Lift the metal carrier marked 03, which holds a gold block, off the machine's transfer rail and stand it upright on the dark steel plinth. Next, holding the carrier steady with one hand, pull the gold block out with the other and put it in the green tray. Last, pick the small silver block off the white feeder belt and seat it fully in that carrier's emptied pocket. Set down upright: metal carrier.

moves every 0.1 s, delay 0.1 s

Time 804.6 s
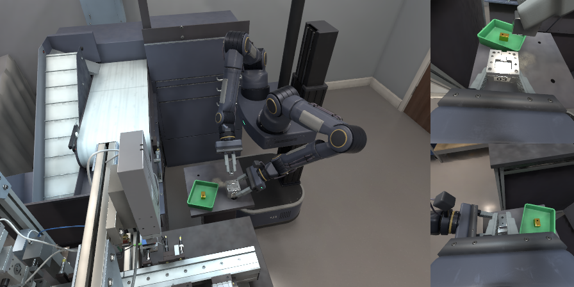C542 R517718444511560421401500487017e522616530 L520744443418556487484500599060e608650421

R505524492
R501518496
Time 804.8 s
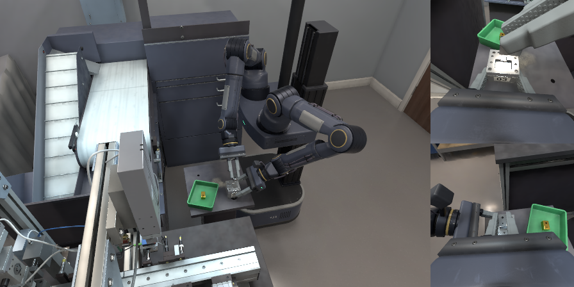C542 R520724441512560421401500485017e523621527 L520744443418556487484500599060e608650421

R500511499
R500504501
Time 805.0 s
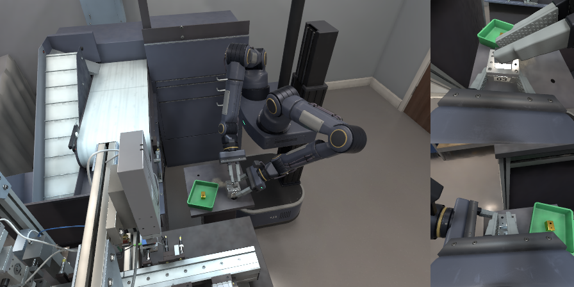C542 R520728440512560421401500485017e524625524 L520744443418556487484500599060e608650421

hold
hold
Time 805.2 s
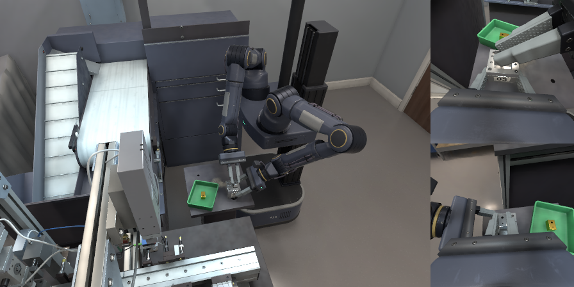C542 R520729440512560421401500485017e524626524 L520744443418556487484500599060e608650421

R500502502
R500505502
